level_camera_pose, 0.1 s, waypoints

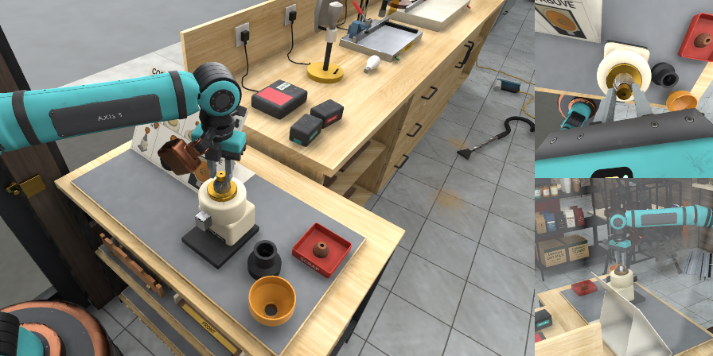R -86 565 605, 0 100 0, 96 0 -27, 30. Camera 807, 3 69 73, 100 -4 0
R478641401500600500596500473030

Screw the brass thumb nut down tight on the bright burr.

R479641401500600500587500550030
